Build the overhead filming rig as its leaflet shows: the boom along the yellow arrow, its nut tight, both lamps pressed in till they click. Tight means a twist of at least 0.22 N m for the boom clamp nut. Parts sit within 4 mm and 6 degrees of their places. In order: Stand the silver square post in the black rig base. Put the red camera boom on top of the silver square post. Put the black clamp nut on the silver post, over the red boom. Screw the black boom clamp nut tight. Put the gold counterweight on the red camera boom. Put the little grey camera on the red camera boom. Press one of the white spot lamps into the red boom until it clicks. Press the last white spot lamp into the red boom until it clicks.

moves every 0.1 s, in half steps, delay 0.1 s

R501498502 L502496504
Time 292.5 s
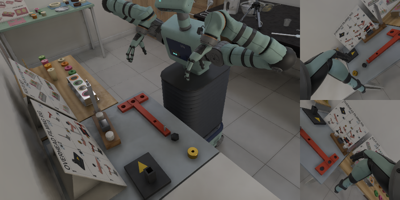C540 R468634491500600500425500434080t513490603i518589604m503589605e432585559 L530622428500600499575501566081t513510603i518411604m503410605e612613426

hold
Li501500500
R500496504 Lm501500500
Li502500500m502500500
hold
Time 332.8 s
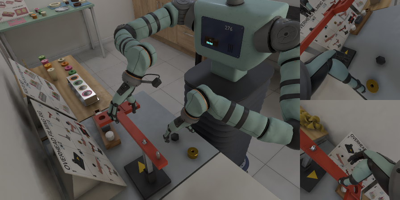C540 R464625374500600500416500446054t513506605i520573605m506573606e462591458 L510661380519597513595478521081t513510603i520411604m505410605e592628349

L497546564478458505500e470558563
L493528561481460512500e473548559
L493514555485466517500e479538552
L495504545490472517500e485530546
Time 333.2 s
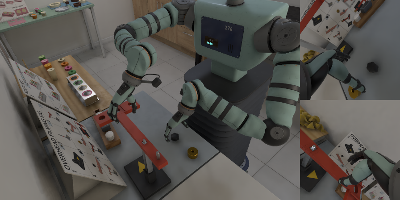C540 R464625374500600500416500446054t513506605i520573605m506573606e462591458 L508671395510599503583489555081t513510603i520411604m505410605e583644365

L496496536492478516500e488522538
L496494528495484513500e489514526
L499494518497490508500e492508516
L500496511498494505500e495504509
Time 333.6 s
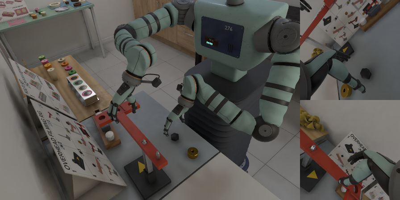C540 R464625374500600500416500446054t513506605i520573605m506573606e462591458 L507671401501600500576500565081t513510603i520411604m505410605e581647372

hold
L501498502500500500500
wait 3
L503496501
L503494501
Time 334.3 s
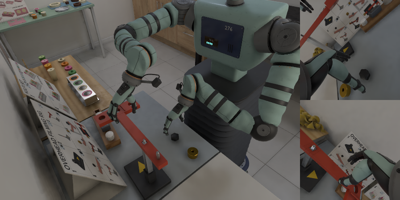C540 R464625374500600500416500446054t513506605i520573605m506573606e462591458 L507671401500600500575500566081t513510603i520411604m505410605e581648372

L503494501
hold
hold
L501494502t500498501i500505501m500502500
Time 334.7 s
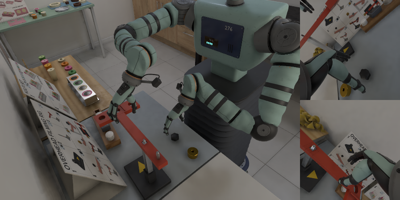C540 R464625374500600500416500446054t513506605i520573605m506573606e462591458 L507670401500600500575500566081t513510603i520411604m505410605e581648372

Lt500493501i500511501m500508500
L501514502t500488501i500514501m500512500
L501536502t500488501i500510500m500512500
L503536501i500504500m500505500
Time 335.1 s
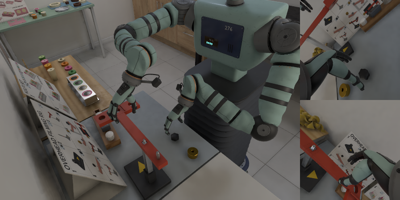C540 R464625374500600500416500446054t513506605i520573605m506573606e462591458 L507674401500600499575500566065t513501605i520425606m505421605e582648372

L503524501t500494499i500502500m500505500
Lt500501500i500503500
L502500504t500504499i500501500m500502500
Lt500499499m500501500
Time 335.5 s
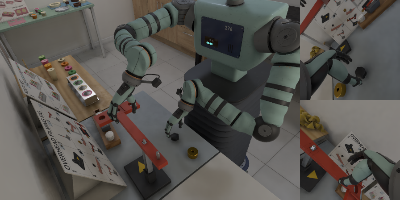C540 R464625374500600500416500446054t513506605i520573605m506573606e462591458 L507678401500600499575500566058t513498606i520428605m505426605e583648371

Lt500490499i500504500m500505499
Lt500502499i500499500m500501500
L502498499t500500499i500499500
L502508499t500502500
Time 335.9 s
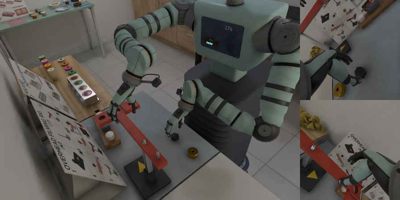C540 R464625374500600500416500446054t513506605i520573605m506573606e462591458 L507678401500600500575500566055t513495604i520428606m505428605e583648371

L502518499m500499500
L502528499e502492488
L503536501
L503530501
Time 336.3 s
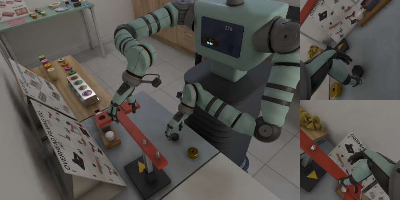C540 R464625374500600500416500446054t513506605i520573605m506573606e462591458 L507685401500600499575500566055t513495605i520427606m505427605e583647370

L503520501t500498500i500502500m500503500
L503510501t500492500i500508500m500508500
L501502502t500489500i500511500m500512500
Lt500489500i500511500m500512500
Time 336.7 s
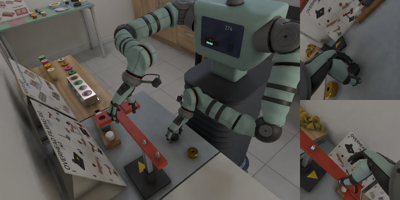C540 R464625374500600500416500446054t513506605i520573605m506573606e462591458 L507688401500600499575500566042t513489605i520434606m505434605e584647370

Lt500490500m500507500
Lt500497500i500506500m500505500
Li500502499m500502499
Lt500493498i500504499m500504498
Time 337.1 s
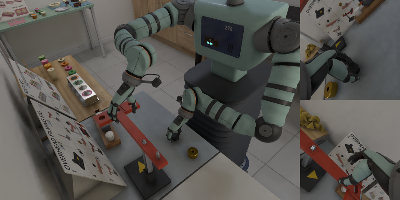C540 R464625374500600500416500446054t513506605i520573605m506573606e462591458 L507688401500600500575500566032t513485605i520440606m505440606e584647370

L502496499t501486497i499506499m500506498
L502488499t501485496i499506499
L503478501t501484496i499508498m500508498
L503468501t501485497i499509498m500509498
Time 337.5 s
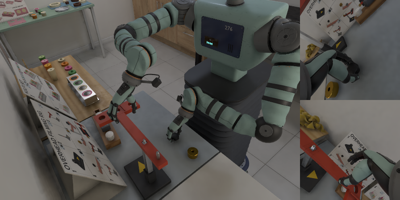C540 R464625374500600500416500446054t513506605i520573605m506573606e462591458 L507686401500600500575500566030t513483604i520440606m505440605e584647370

L503462501e495496498
L502466504
L501476502
L501488502
